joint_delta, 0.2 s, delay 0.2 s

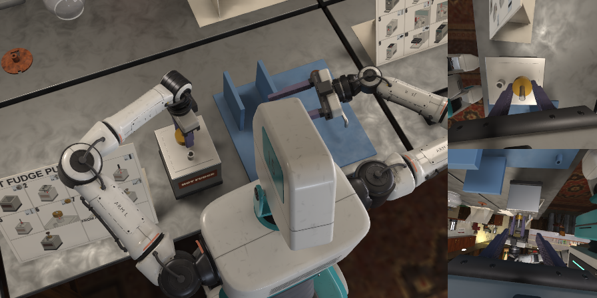R joints 87 94 -96 125 -22 45 -82, 370 -173 272, 22 93 -29, -97 23 0, 75. L joints 113 23 -108 96 -70 79 -16, 450 73 189, 0 0 -100, 100 10 0, 50. Torso joints 353. Base. Camera -189 240 1460, 39 -18 -90, -42 -91 -1

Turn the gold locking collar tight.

R500500501501499500502500 L489509518507485510249495 B500500500
